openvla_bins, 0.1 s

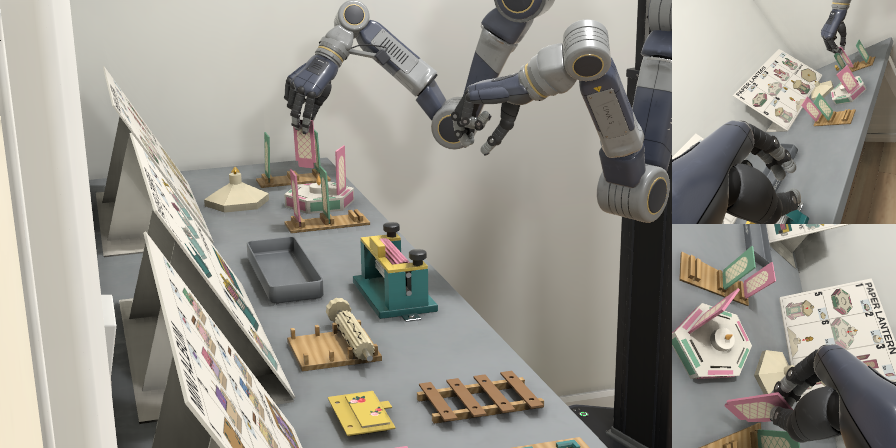R -64 -201 2268, -27 87 42, -47 26 -84, 0, tips 15 39 124, 24 53 126, 6 52 126, -10 41 58, -22 41 52. L 224 -129 1766, -26 85 46, 82 44 -37, 16, tips 15 -31 125, 23 -63 126, 7 -62 125, -10 -40 66, -21 -39 59. Base. Camera 630, -4 -95 -30

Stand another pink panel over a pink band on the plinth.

130 129 123 127 113 123 0 128 128 128 128 128 128 128 128 128 128 128 128 128 128 128 128 128 128 128 128 128 44 128 128 128 128 128 128 128 128 128 128 128 128 128 128 128 128 128 128
